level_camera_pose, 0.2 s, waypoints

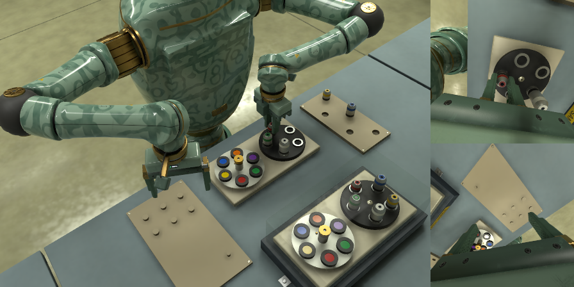R -138 722 524, 0 100 0, -99 0 -11, 108. L 96 855 829, 0 100 0, 56 0 -83, 23. Camera 1764, -6 74 67, 100 8 0
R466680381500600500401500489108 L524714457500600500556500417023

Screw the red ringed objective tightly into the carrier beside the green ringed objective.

L524714457500600500532500405017
